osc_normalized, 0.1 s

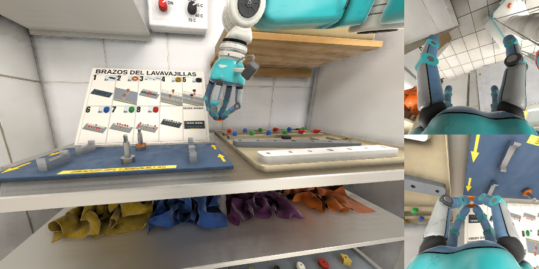R 424 -287 103, 26 3 -97, 85 46 24, 12, tips 0 -13 121, 14 0 121, 0 12 121, -14 0 121. L 296 340 128, 0 0 -100, 0 -100 0, 126, tips 0 73 123, 73 0 123, 0 -73 123, -73 0 123. Base. Head -34 12. Camera 155 -53 123, 81 -55 -20, -56 -83 0

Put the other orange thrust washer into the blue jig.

[0.007, 0.147, 0.031, -0.011, 0.032, -0.035, 1.00, 0.000, 0.000, 0.000, 0.000, 0.000, 0.000, 0.000, 0.000, 0.000, 0.000, 0.000, 0.000, 0.000, 0.000, 0.000, 0.000, 0.000, 0.000, -1.00, 0.000, 0.000, 0.000, 0.000, 0.000, 0.000, 0.000, 0.000, 0.000, 0.000, 0.000, 0.000, 0.000, 0.000, 0.000, 0.000, 0.000]
